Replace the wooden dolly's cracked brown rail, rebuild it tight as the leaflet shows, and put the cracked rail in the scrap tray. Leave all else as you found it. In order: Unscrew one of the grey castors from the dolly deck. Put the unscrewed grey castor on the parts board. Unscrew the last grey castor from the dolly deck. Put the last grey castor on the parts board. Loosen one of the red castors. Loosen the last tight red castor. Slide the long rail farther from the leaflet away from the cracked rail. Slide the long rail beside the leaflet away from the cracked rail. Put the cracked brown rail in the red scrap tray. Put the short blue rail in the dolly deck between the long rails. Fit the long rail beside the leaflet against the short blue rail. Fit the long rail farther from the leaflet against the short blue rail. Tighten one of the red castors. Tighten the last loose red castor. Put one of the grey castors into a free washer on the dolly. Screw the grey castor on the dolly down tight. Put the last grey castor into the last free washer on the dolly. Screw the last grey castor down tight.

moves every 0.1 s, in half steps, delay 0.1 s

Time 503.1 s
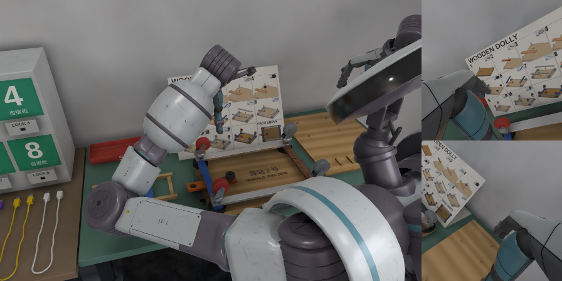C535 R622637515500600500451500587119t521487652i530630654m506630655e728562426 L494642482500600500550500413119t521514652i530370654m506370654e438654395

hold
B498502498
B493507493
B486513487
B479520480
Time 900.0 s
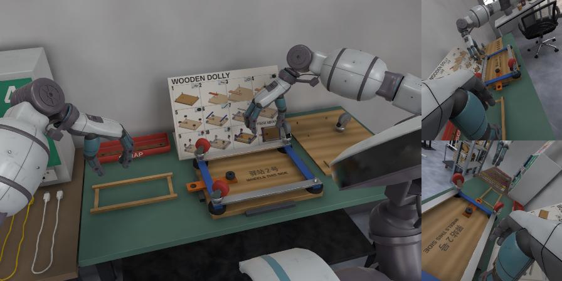C535 R544663503500600500403500475073t521512653i530606654m506606654e655618445 L431642424500600500417500444043t521473653i529410655m505411655e399626309

R523502522t499496499
R526500517e509496497
R528500511t500496500
R530498505
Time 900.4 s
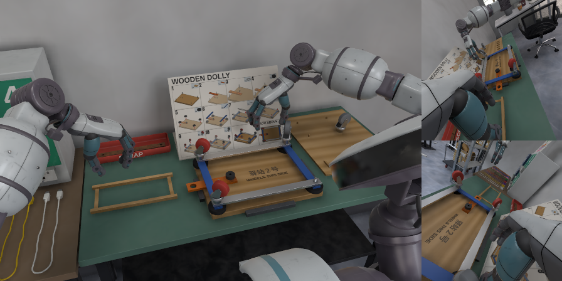C535 R549663508500600500403500475075t519510653i530606654m506606654e656618445 L431642424500600500417500444043t521473653i529410655m505411655e399625309

R531502501t501497500
R529502494t502498500
R524500489
R524498482t503499501
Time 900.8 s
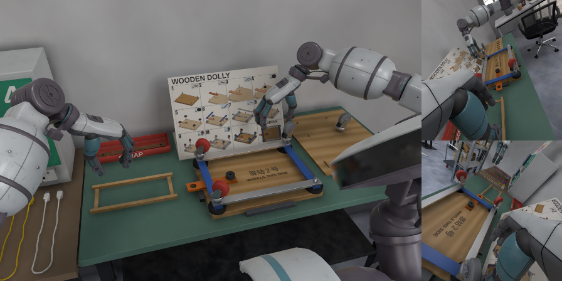C535 R554663508500600500403500475077t519509653i530606654m506606654e659619443 L431642424500600500417500444043t521473653i529410655m505411655e399625309

R521496479
R517498474t503500501e528494490
R510498474
R506500481
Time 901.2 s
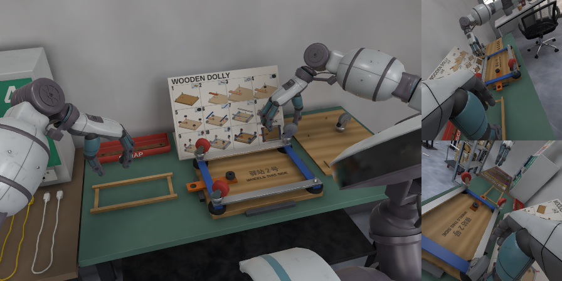C535 R558663504500600500403500475078t521508654i530606654m506606654e666619441 L431642424500600500417500444043t521473653i529410655m505411655e399626309

Rt502501500
Rt502502500
hold
Rt502503500
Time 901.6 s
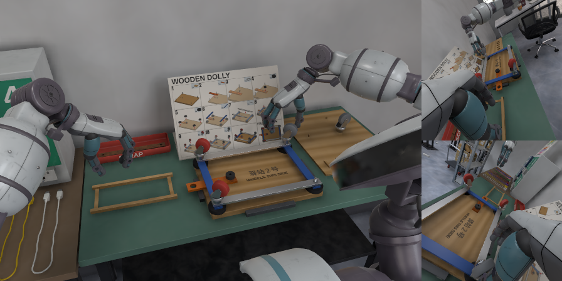C535 R559663502500600500403500475078t522508654i530606654m506606654e668619440 L431642424500600500417500444043t521473653i529410655m505411655e399626309

hold
R498500493
R497500482t500503499
R496500474
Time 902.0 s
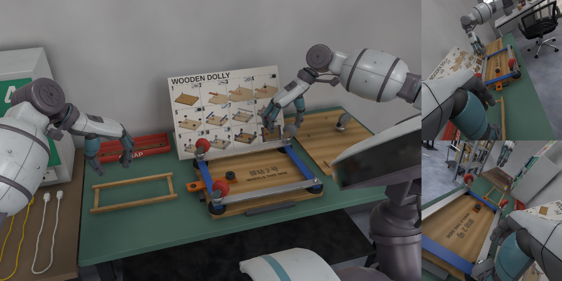C535 R559663501500600500403500475077t523509654i530606654m506606654e668619440 L431642424500600500417500444043t521473653i529410655m505411655e399626309

R492500470
R487500475t500502500
R481500480
R476500484e493494502
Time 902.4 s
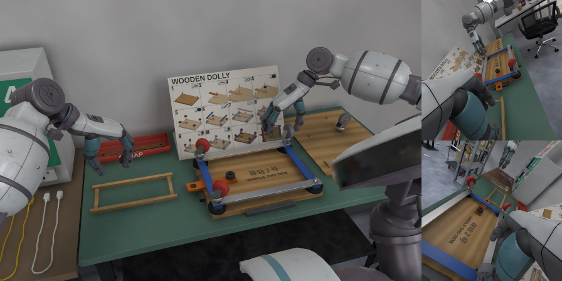C535 R557663495500600500403500475076t522510653i530606654m506606654e670619439 L431642424500600500417500444043t521473653i529410655m505411655e399626309

R473500485
R471500491t500502501
R470502495
R470500503
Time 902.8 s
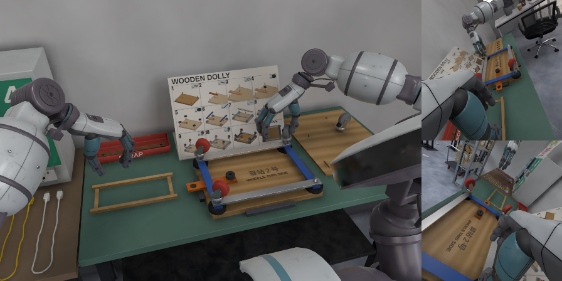C535 R552663493500600500403500475076t522510653i530606654m506606654e667618441 L431642424500600500417500444043t521473653i529410655m505411655e399625309

R470502508
R474502515t499502500e474496509
R477500520
R482498524
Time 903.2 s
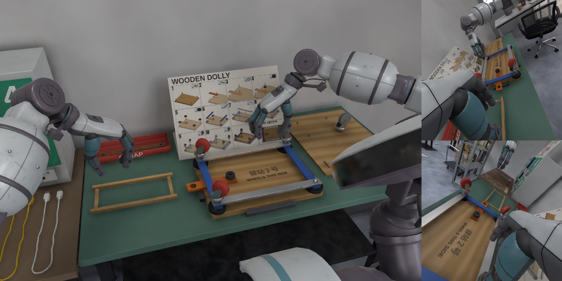C535 R546663495500600500403500475075t523511654i530606654m506606654e661618443 L431642424500600500417500444043t521473653i529410655m505411655e399625309

R485502527t497500499
R491502529
R497500530t497499499
R503500530t497498500
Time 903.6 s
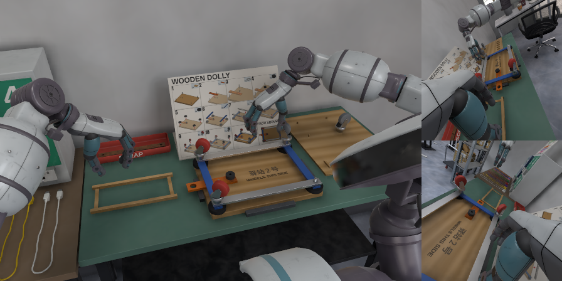C535 R544663500500600500403500475073t522512653i530606654m506606654e656619444 L431642424500600500417500444043t521473653i529410655m505411655e399625309

R509500530t498497500e489496503
R514502528
R519502525t498496500
R524504518t499496500
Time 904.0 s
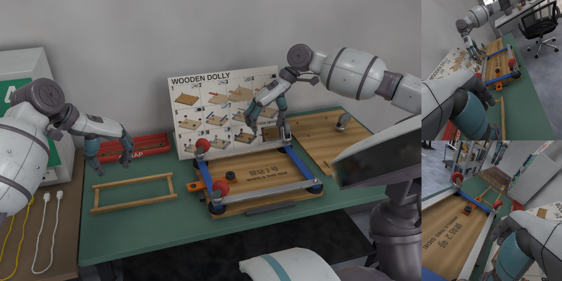C535 R545663506500600500403500475074t521512653i530606654m506606654e654619445 L431642424500600500417500444043t521473653i529410655m505411655e399625309

R527502513
R529500507
R530498503t501497500
R530498497
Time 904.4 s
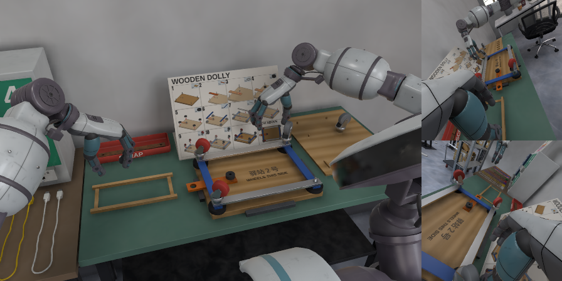C535 R551663508500600500403500475076t519510653i530606654m506606654e657619444 L431642424500600500417500444043t521473653i529410655m505411655e399625309

R528498492e528494490
R526500485t502498500
R522500482
R520502477t503499500
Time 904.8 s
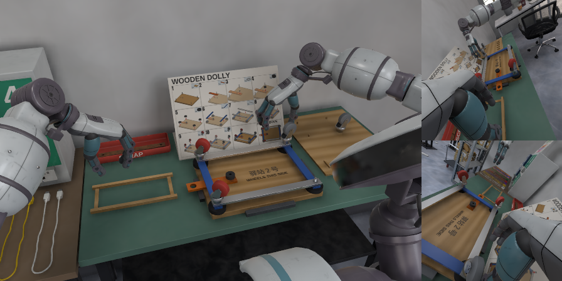C535 R556663507500600500403500475077t520508653i530606654m506606654e662619443 L431642424500600500417500444043t521473653i529410655m505411655e399625309

R517500474t503500500
R509500471
R503498470t502501500
R496498472t502502500
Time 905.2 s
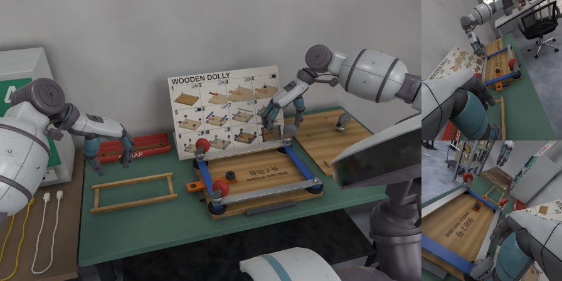C535 R559663502500600500403500475078t521507653i530606654m506606654e668619440 L431642424500600500417500444043t521473653i529410655m505411655e399625309

R492500472e512494495
R487500475t501503500
R482500478
R477500480t501503501
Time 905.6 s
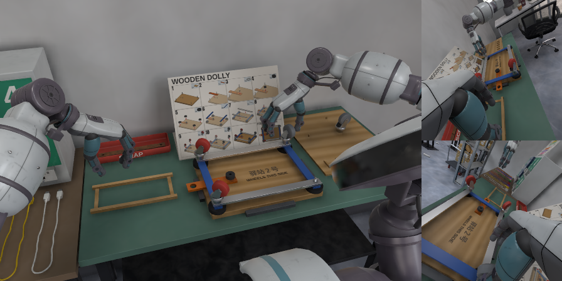C535 R558663496500600500403500475078t522508653i530606654m506606654e670619439 L431642424500600500417500444043t521473653i529410655m505411655e399626309

R473500485
R472500489t501503501
R470500495t500503500
R470500501t499503500e479494506
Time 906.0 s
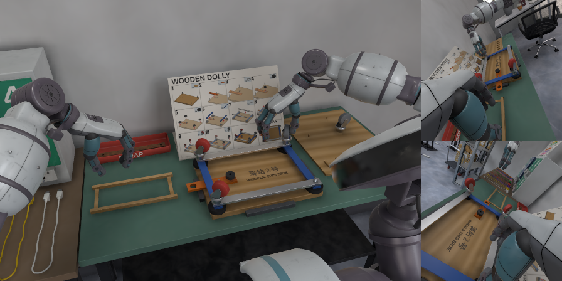C535 R552663493500600500403500475077t523509654i530606654m506606654e667619441 L431642424500600500417500444043t521473653i529410655m505411655e399626309

R470500508
R475500513
R478504518
R480502523t497502499
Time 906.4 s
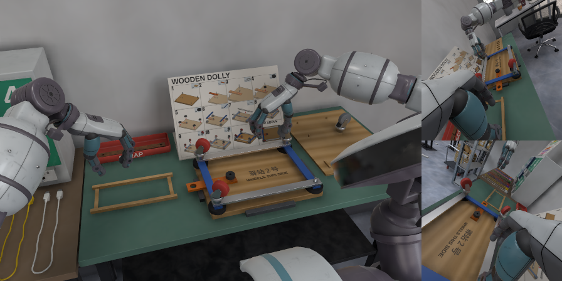C535 R547663494500600500403500475076t524510654i530606654m506606654e662618443 L431642424500600500417500444043t521473653i529410655m505411655e400625309

R483502526
R488502524t495501499
hold
Rt494499500
